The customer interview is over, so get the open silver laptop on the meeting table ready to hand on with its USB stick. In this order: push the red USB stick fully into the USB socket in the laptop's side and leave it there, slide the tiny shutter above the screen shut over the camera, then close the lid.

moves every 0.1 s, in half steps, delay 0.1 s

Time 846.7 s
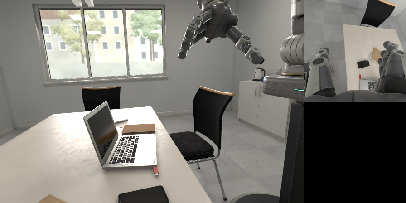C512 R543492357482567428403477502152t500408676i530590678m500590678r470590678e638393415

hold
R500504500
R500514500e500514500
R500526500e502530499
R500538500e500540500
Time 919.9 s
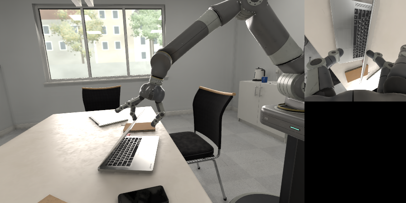C512 R490561432468595504406467512068t500452674i530625656m500544676r470625657e596444424

R552568492498500482500m500498500
R542566494499500484500m500499500
R529560497498500487500
R522554497498500489500m500501500
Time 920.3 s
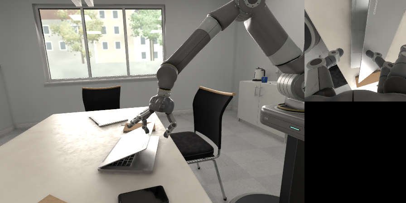C512 R501574430478598503403478513067t500452674i530625656m500543676r470625657e593446424

R515542497499500491500
R511534498500500493500
R504526499499500496500m500502500
R503516501
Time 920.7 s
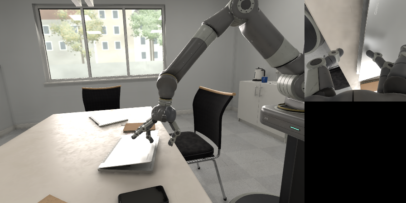C512 R506586430487599502402486513068t500452674i530625656m500544676r470625657e588450425

R502506499
hold
hold
hold
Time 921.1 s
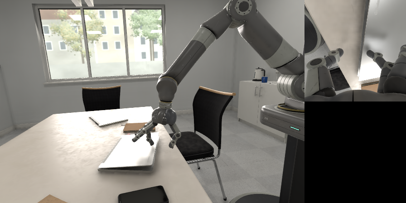C512 R507588430487599502402487513069t500452674i530625656m500545676r470625657e587451425

R500502500
R500506500501500497500
R503510501
R503510501499500498500
R500508500
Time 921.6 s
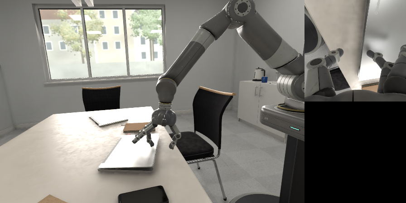C512 R507590430489599502401489513070t500452674i530625656m500545676r470625657e586452425

R500508500
R500508500
R502506499
R500506500501500497500
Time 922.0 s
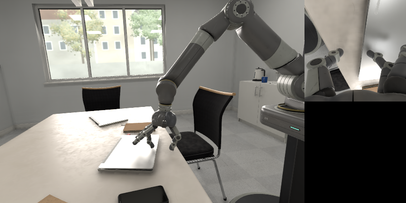C512 R507592430489599501401489513070t500452674i530625656m500545676r470625657e585453425

R500508500
R500508500500500500500
R502506499
R500498500
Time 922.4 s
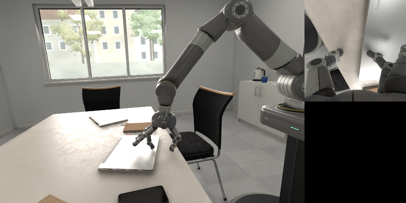C512 R507593430489599501401489513070t500452674i530625656m500545676r470625657e584454425

R500498500m500500501
Rm500500501
hold
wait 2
R504478499t500494501m500507501
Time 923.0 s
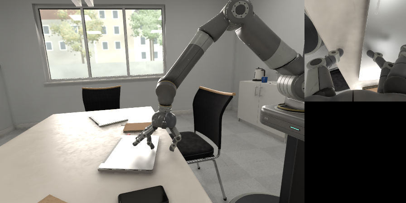C512 R507593430489599501401489513070t500452674i530625656m500545677r470625657e584453425

R512452499t500495502m500506502
R521428498501500504500t500488501m500512501
R528420495501500509500t500497500m500502500
R533416495503500515500t500491500m500508500
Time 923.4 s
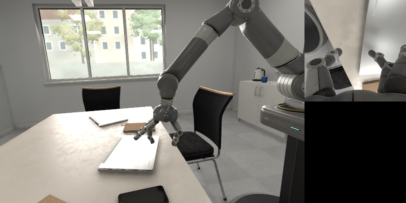C512 R510583429488599502402488513082t500447676i530625656m500552679r470625657e591448424

R537416494502502518500t500495500m500503500
R540416495502502518500t500487500m500512500
R538420496502500518500t500496500m500503500
R531432496502500513500t500490500m500510500
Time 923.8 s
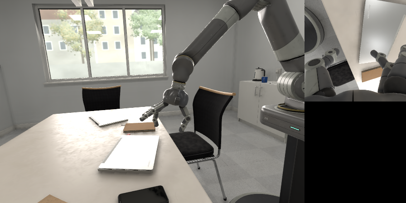C512 R516567428476597503404476513094t500440676i530625656m500558678r470625657e612435421

R524448496502500511500t500485500m500515500
R511474498t500477500m500523500
Rt500476499m500521499
R498502501t500484500m500514499
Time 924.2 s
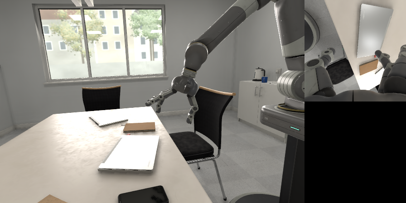C512 R523553428466594505407465513130t500423676i530625656m500577679r470625657e626430419

Rt500491499
Rt500497500
hold
hold
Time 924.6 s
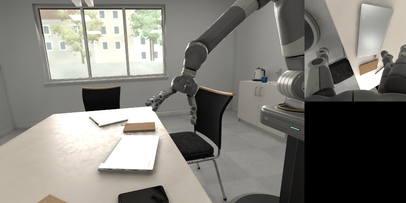C512 R523553428466594505407466513152t500407676i530625656m500591678r470625657e626430419

hold
hold
hold
hold
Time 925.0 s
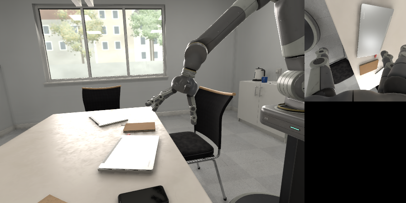C512 R522553428466594505407466513152t500407676i530625656m500591678r470625657e626430419

hold
hold
hold
hold
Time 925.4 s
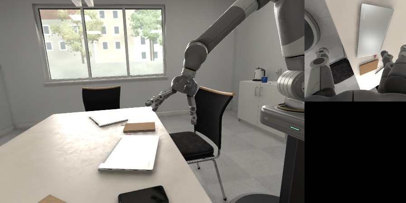C512 R522553428466594505407466513152t500407676i530625656m500591678r470625657e626430419

done
